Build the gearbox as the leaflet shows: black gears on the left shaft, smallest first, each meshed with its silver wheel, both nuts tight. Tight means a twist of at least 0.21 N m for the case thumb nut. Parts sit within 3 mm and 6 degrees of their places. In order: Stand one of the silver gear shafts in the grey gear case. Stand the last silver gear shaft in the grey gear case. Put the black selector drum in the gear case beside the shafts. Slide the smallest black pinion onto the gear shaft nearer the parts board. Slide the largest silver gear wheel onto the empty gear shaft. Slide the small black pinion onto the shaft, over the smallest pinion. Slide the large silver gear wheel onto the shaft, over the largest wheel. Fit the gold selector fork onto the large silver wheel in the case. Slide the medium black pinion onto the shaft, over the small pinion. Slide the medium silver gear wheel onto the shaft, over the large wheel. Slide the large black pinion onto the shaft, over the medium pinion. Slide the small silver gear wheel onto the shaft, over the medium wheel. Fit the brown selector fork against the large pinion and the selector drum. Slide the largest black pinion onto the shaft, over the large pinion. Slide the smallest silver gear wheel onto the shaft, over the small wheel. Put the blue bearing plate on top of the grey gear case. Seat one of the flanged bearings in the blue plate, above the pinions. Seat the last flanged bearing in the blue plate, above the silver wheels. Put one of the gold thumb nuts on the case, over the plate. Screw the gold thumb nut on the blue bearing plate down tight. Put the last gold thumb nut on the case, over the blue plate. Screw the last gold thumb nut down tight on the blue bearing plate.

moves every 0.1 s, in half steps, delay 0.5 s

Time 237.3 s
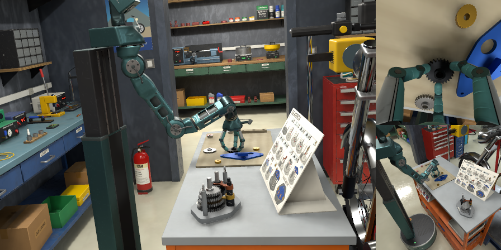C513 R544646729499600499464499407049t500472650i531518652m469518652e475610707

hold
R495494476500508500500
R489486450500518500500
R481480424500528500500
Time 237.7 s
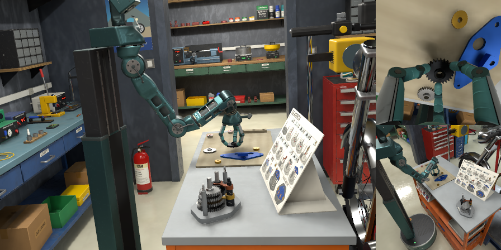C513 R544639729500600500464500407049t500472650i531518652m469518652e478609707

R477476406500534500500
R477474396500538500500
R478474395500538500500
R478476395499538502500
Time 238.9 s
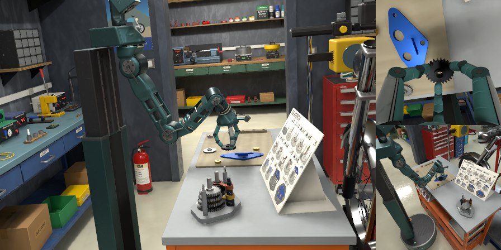C513 R534629685500600500421500439049t500472650i531518652m469518652e470611692

R475476398497538500500
R475474398500538500500
R475476398500538500500
R477478396497538500500
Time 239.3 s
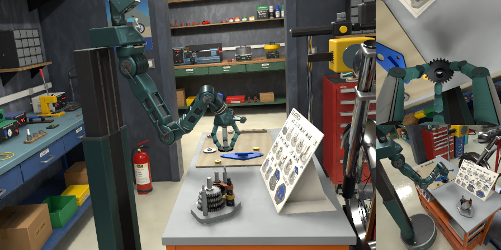C513 R529623663500600501407500464049t500472650i531518652m469518652e471609682

R475480395497538500500
R477478396498538499500
R480478399498538499500
R482486405499536502500
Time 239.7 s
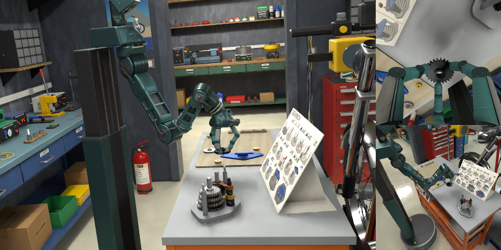C513 R524618640500600501400500492049t500472650i531518652m469518652e471605671

R482496415499532502500
R485504435498524499500
R489506457498516499500
R494504481497508500500
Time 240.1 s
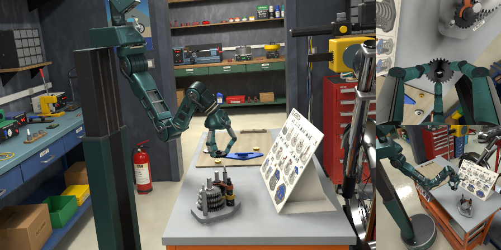C513 R519614617500600501402500521049t500472650i531518652m469518652e470599660

hold
hold
R502498501
R500498497
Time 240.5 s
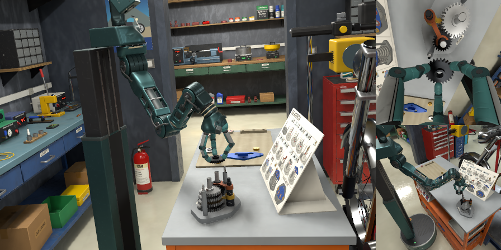C513 R515613599500600501410499543049t500472650i531518652m469518652e470593652

R499498482
R500500466
R502500457
R502504457
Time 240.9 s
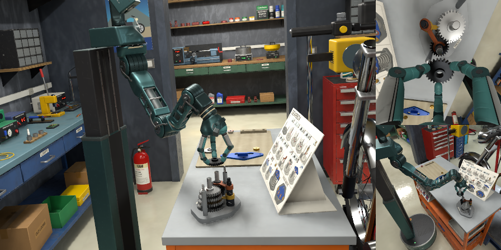C513 R514613597500600500411500546049t500472650i531518652m469518652e469593651

R500510470
R499514487
R500514497
R499514502
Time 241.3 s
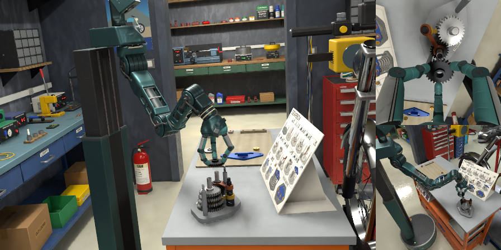C513 R514613593499600500411499546049t500472650i531518652m469518652e470591649

R499516502
R500518500
R500510500
hold
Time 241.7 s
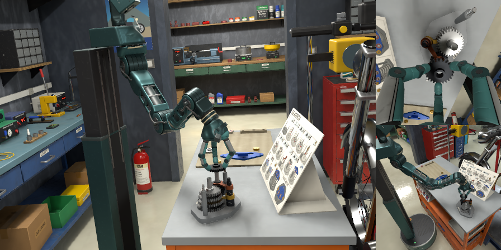C513 R514616586499600500411499546049t500472650i531518652m469518652e469588646

hold
R499498502
R499502502
R499516502
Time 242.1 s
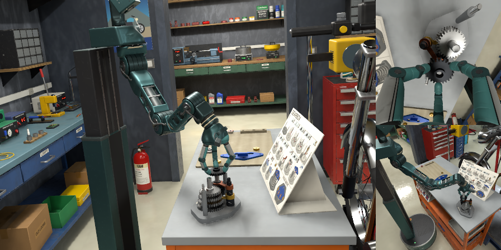C513 R514619586499600500411499546049t500472650i531518652m469518652e469589647

R497530500
R498530503
R499522502
R499510502
hold
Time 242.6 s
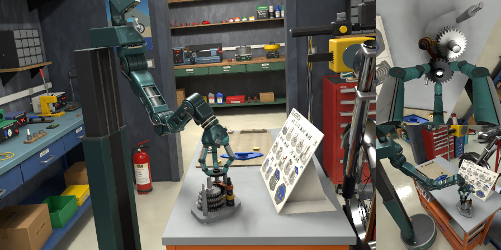C513 R514620586500600500411500546049t500472650i531518652m469518652e469589647

R500498500
hold
Rt500517493
R499498502t500511496i478488491m522487491
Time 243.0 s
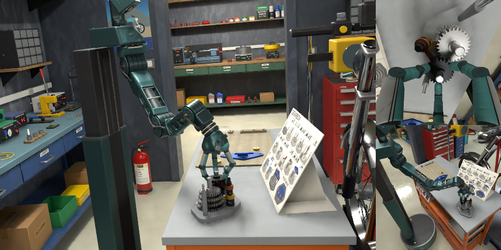C513 R514626586500600500411500546049t500472650i531518652m469518652e468592648

R498496503t500498501i492496498m508495498
Rt500490502i503501500m497501500
R499494502t500488502i504502501m496502501
R500478500t500490501i506503501m494504501
R502458501t500497500i503502500m497502500
R506452512500498500500
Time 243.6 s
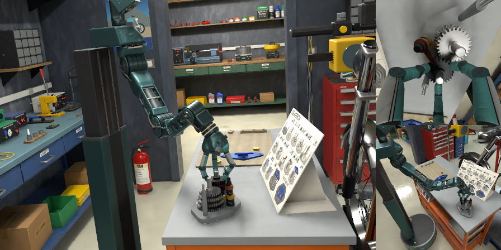C513 R514627587500600500411500546050t500472650i531518652m469518652e468592649

R511458533500494500500
R516466563500486500500
R520472589502478501500t500497500i503502500m497502500
R519484603502476501500t500493500i506503500m494503500
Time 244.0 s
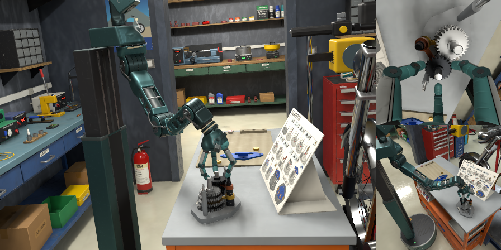C513 R513623587500600500411500546063t500459652i534520653m466520653e468591648

R516498611502476501500
R509510613503476500500
R500518612503476500500
R496524611502476501500
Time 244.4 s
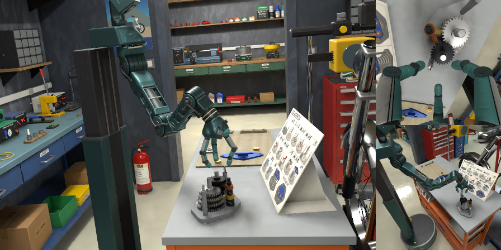C513 R516614596500600499408500539064t500460652i535520652m465520652e470592650

R493526611502476501500
R495526612502476501500
R495528612502476501500
R496528611502476501500
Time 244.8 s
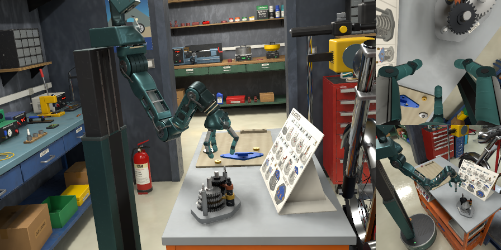C513 R519614620500600499403501522076t500453652i540523652m460523652e471600660

R497526609503478500500
R496526611503478500500
R496526611502476501500
R496526611502476501500
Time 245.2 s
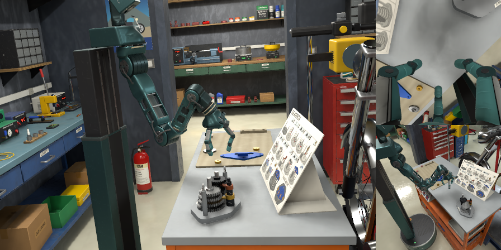C513 R518619644500600499400500505076t500453652i540523652m460523652e467608674

R496526611502478501500
R494524610503478500500
R493524609501476498500
R494524610501476498500
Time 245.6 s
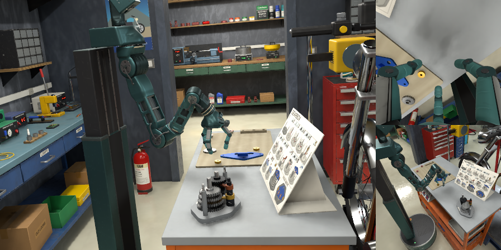C513 R517625668500600500401500487076t500453652i540523652m460523652e461614688

R494524610503478500500
R496522608502478501500
R496520608502478501500
R496520601503478500500
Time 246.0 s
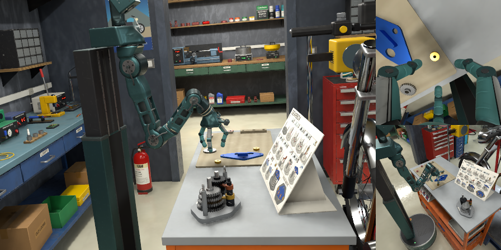C513 R516631692500600499405500470076t500453652i540523652m460523652e453618698

R498518588503480500500
R499514566503486500500
R499510542501492498500
R500506520
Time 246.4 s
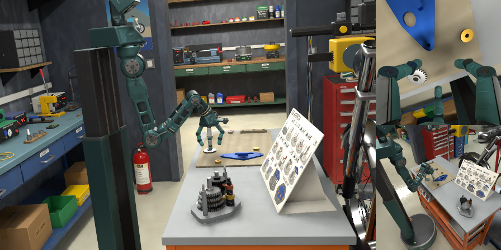C513 R515636715500600499411499454076t500453652i540523652m460523652e448619704

R500502507502498501500
R500500500
hold
R500502500
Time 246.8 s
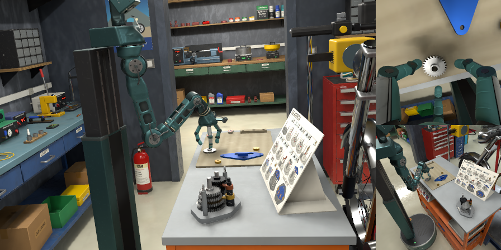C513 R514639732500600499418500443076t500453652i540523652m460523652e448619707

R500516500
R500532500
R498538499
R498534499
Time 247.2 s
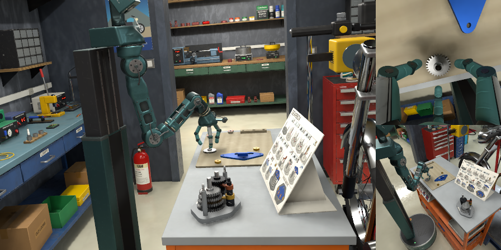C513 R514640734500600500418500442076t500453652i540523652m460523652e448619707

R500520500
hold
R500502500
Rt500503500i498499500m502499500
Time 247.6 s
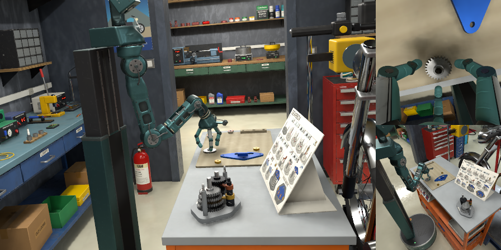C513 R514644734499600500418499442076t500453652i540523652m460523652e446619707

Rt500508500i493496500m507496500
Rt500512500i490494500m510494500
Rt500512500i490494500m510494500
Rt500498500i490494500m509495500
Rt500508497i490494497m511494497
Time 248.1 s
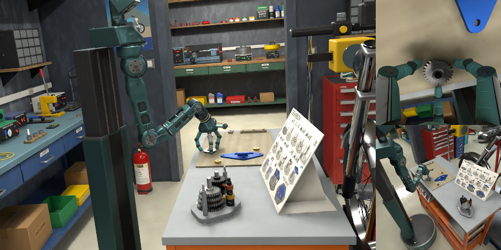C513 R514648734500600500418500442076t500453652i540523652m460523652e444619706

Rt500518494i479488492m522488492
Rt500527491i471483487m529483487
Ri472484488m527484488
Ri473484488
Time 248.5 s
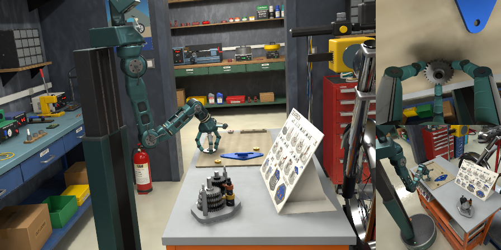C513 R514647734500600500418500442063t500461653i535520653m465520653e444619706

Rt500520493i472484488m524486489
Ri472484487
hold
hold
R501506498
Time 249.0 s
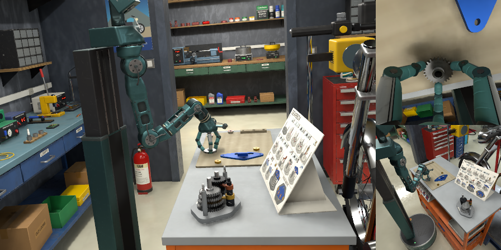C513 R514647734500600500418500442049t500468650i531518651m473516650e444619706

R501490498
R501472498
R502458501
R500460500
R500476500
R500490500
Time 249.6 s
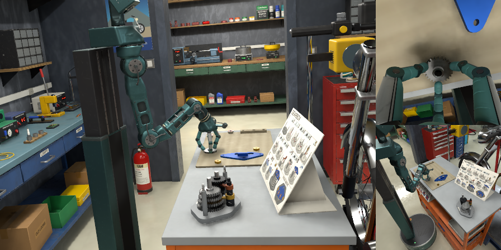C513 R514647734500600500418500442049t500467651i531518651m473516651e444619706

hold
hold
R498494476500504500500
R496490448500510500500
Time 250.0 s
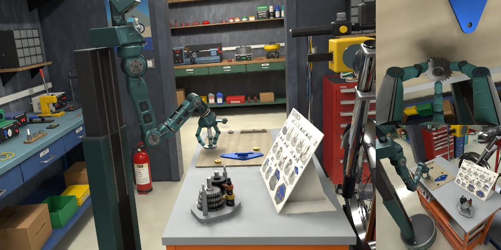C513 R514640734500600500418500442049t500467651i531518651m473516651e447619707

R497486419500514500500
R499484400500518500500
R501482390500520500500
R501482387498520499500
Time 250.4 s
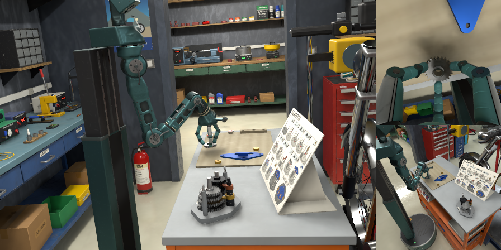C513 R514639734500600500418500442050t500467651i531518651m473516651e448619707

R501480387497518500500
R500478388499518502500
R498478390499520502500
R498478390497520500500
